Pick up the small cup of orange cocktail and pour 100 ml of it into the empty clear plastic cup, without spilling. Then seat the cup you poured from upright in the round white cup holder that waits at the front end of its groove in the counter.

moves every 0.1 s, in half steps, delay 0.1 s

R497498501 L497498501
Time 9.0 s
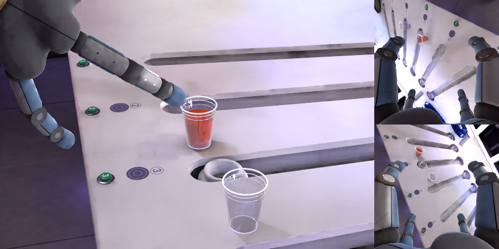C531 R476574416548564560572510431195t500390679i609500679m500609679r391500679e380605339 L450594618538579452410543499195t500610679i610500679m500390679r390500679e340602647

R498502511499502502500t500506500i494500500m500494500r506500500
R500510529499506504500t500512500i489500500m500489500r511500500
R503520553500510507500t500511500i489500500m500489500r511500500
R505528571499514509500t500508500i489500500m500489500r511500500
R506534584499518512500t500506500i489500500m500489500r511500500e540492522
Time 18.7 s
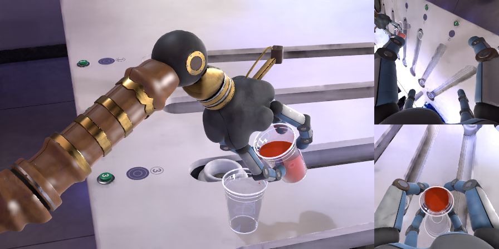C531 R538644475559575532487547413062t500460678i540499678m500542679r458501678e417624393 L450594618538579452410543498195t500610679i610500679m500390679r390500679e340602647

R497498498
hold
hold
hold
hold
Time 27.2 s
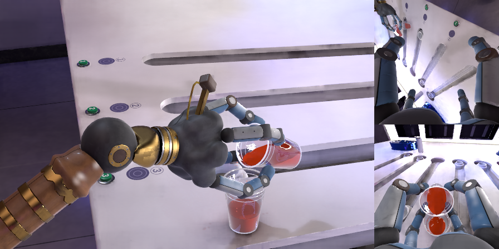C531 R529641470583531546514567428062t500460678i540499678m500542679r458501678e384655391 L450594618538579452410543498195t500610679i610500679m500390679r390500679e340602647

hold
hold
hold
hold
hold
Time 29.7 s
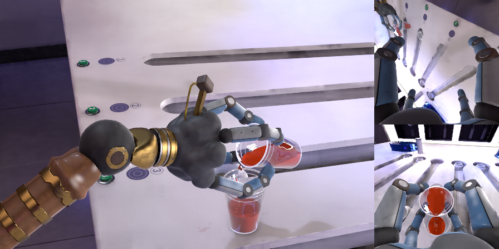C531 R529641470584530545515567427062t500460678i540499678m500542679r458501678e383655391 L450594618538579452410543498195t500610679i610500679m500390679r390500679e340602647

R508500503489500519500
R511498505488500521500
R511498505487500523500
R508498503489500524500e560446492
R505496503489500524500e559444494
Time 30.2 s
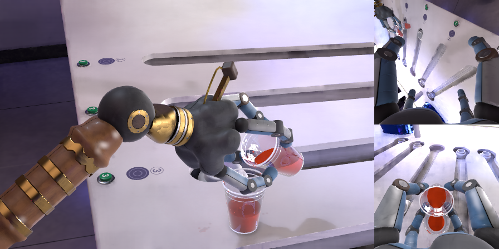C531 R532642471576550541502561421062t500460678i540499678m500542679r458501678e395646389 L450594618538579452410543498195t500610679i610500679m500390679r390500679e340602647

R504492501487500523500
R503488499487500523500
R505490503488500521500
R510496507488500521500
R516504508487500523500e559436523
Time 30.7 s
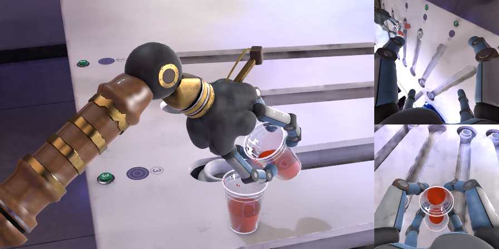C531 R533642472564569534490551414062t500460678i540499678m500542679r458501678e409632389 L450594618538579452410543498195t500610679i610500679m500390679r390500679e340602647

R517506514487500523500e559434530
R504500529487500523500e556440542
R489492545487498523500e552444552
R474484560488498521500e549448559
R466484569488498521500e544450563
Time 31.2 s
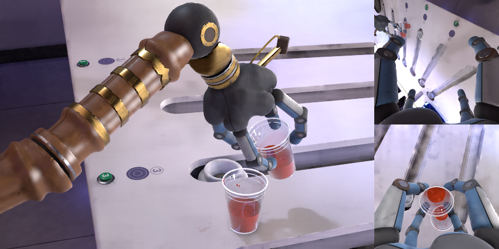C531 R534643480546585525482537409062t500460678i540499678m500542679r458501678e423616397 L450594618538579452410543498195t500610679i610500679m500390679r390500679e340602647

R459490571487498523500
R456494569486498522500
R456500569487496523500
R459510569487496523500e526462583
R464524565488498521500e519470583
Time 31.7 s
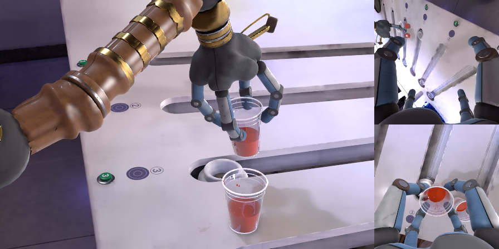C531 R523642500526595515478521405062t500460678i540499678m500542679r458501678e433605415 L450595618538579452410543498195t500610679i610500679m500390679r390500679e340602647

R468540558489498519500e510482579
R474550543492498512500e502500559
R482550527e495514533
R490542508
R497528498
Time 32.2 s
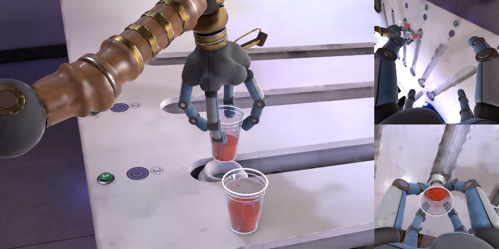C531 R516655513515599508477511403062t500460678i540499678m500542679r458501678e435603431 L450595618538579452410543498195t500610679i610500679m500390679r390500679e340602647

R498514496
hold
hold
hold
hold
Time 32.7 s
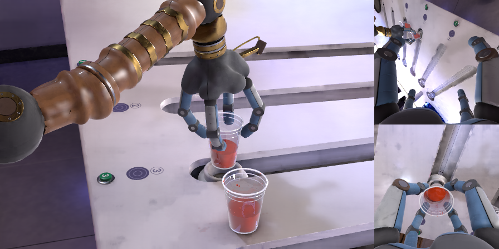C531 R516658513515598508477512403062t500460678i540499678m500542679r458501678e434606431 L450594618538579452410543498195t500610679i610500679m500390679r390500679e340602647

hold
hold
R498496496
hold
hold
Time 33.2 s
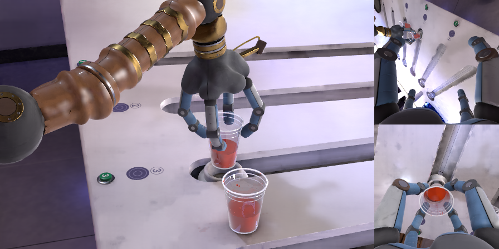C531 R516658513515598508477512403062t500460678i540499678m500542679r458501678e434606431 L450594618538579452410543498195t500610679i610500679m500390679r390500679e340602647

hold
R498506496
R499518494502500501500
R501528496
R502530497
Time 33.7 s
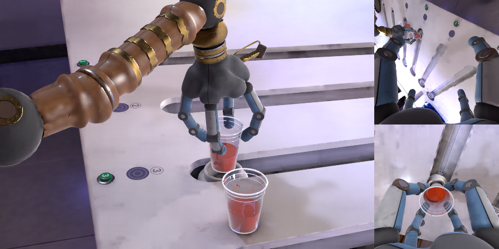C531 R516661512515598509477512403062t500460678i540499678m500542679r458501678e434607431 L450594618538579452410543498195t500610679i610500679m500390679r390500679e340602647

R501532498
R499532497
R497526498
R498518499e498498503
R499508497503498499500e501496506
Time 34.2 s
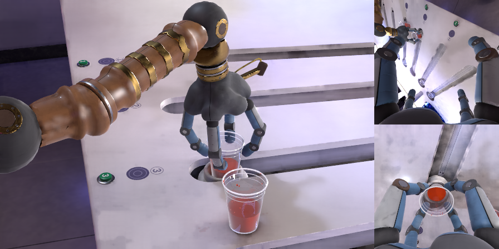C531 R516670512515599509477512403062t500460678i540499678m500542679r458501678e432610432 L450594618538579452410543498195t500610679i610500679m500390679r390500679e340602647

Re500500507
hold
hold
R499498497
hold
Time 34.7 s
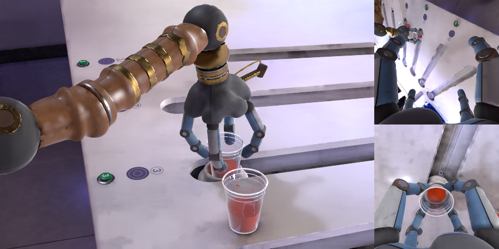C531 R516670512514598510478513403062t500460678i539499678m500542678r458501678e432611431 L450594618538579452410543498195t500610679i610500679m500390679r390500679e340602647

hold
hold
hold
hold
hold
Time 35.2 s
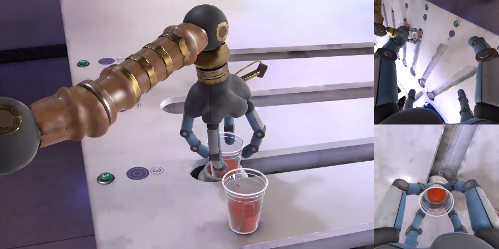C531 R516670512514598510478513403062t500460678i539499678m500542678r458501678e432611431 L450594618538579452410543498195t500610679i610500679m500390679r390500679e340602647

hold
Ri487502496
Rt500505499i494501498m500492498r508500498
Rt500499500i500499500m500500501r500500501
Ri501500500m500501500r499500500
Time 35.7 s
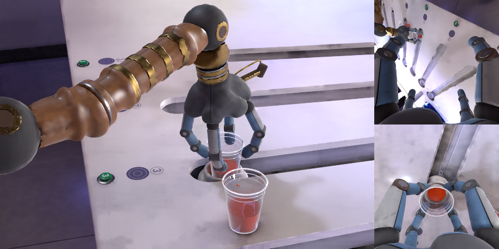C531 R516670512514598510478513403063t500460678i540499678m499542679r458501679e432611431 L450594618538579452410543498195t500610679i610500679m500390679r390500679e340602647

Rt500499500i502500500m500501500r499500500
Rt500498500i502500500m501502499r499500499
Rt500497499i503500499m501503499r498500499
R497498498t500490500i510501500m501509499r491499499
Rt500485500i515501501m500514500r484499499
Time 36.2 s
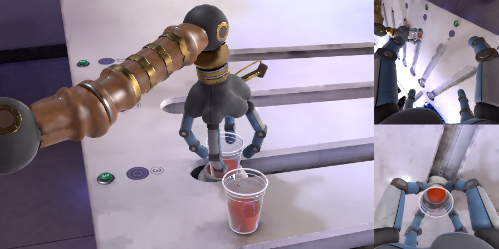C531 R517670512515598510478513403070t500456678i543499677m500546678r453501679e432611431 L450595618538579452410543498195t500610679i610500679m500390679r390500679e340602647

Rt500483501i518501502m500516501r483499500
Ri513500501r490500501
hold
Rm500502500
hold
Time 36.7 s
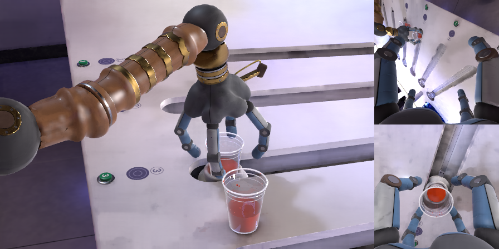C531 R516670512515598510478513403105t500438679i562500679m500563679r437500679e432611431 L450594618538579452410543498195t500610679i610500679m500390679r390500679e340602647

hold
R496484495
R496468492
R491450492
R484436492
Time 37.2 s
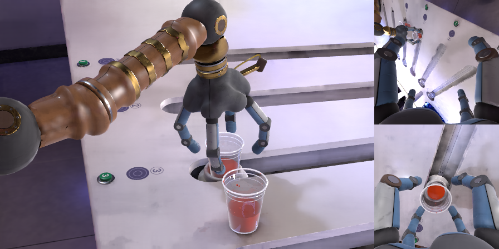C531 R516666512515598510478513403106t500437679i563500679m500563679r437500679e432610430 L450594618538579452410543498195t500610679i610500679m500390679r390500679e340602647

R478422490e512472489
R471414486e513468484
R467416485e510472485
R463422487
R460430488
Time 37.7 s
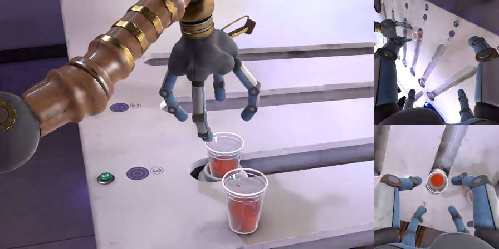C531 R509644509516598510478514403106t500437679i563500679m500563679r437500679e434605424 L450594618538579452410543498195t500610679i610500679m500390679r390500679e340602647

R461436486
R466450487
R472466488e505486496
R484482492
hold
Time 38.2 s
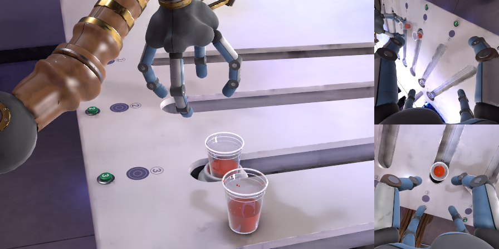C531 R501631506516598510478513403106t500437679i563500679m500563679r437500679e435602420 L450594618538579452410543498195t500610679i610500679m500390679r390500679e340602647

hold
hold
hold
hold
hold
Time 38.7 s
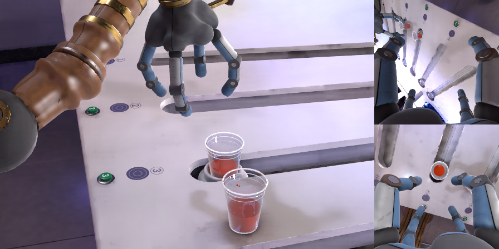C531 R500631506515598510478513403106t500437679i563500679m500563679r437500679e435602419 L450595618538579452410543498195t500610679i610500679m500390679r390500679e340602647

hold
hold
hold
hold
hold
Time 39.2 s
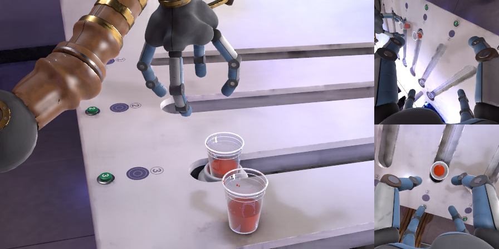C531 R500631506515598510478513403106t500437679i563500679m500563679r437500679e435602419 L450594618538579452410543498195t500610679i610500679m500390679r390500679e340602647

hold
hold
hold
hold
hold
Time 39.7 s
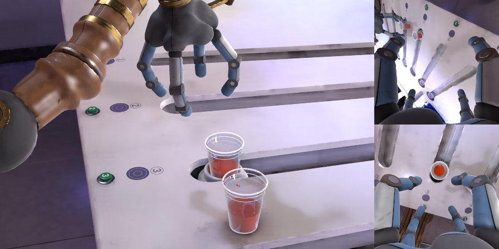C531 R500631506515598510478513403106t500437679i563500679m500563679r437500679e435602419 L450594618538579452410543498195t500610679i610500679m500390679r390500679e340602647

hold
hold
hold
hold
hold
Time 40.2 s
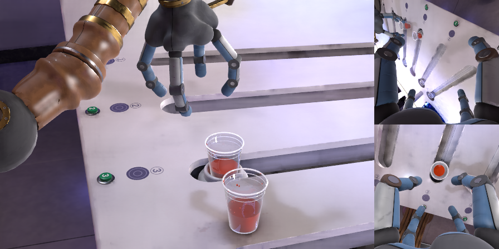C531 R500631506515598510478513403106t500437679i563500679m500563679r437500679e435602419 L450594618538579452410543498195t500610679i610500679m500390679r390500679e340602647

done
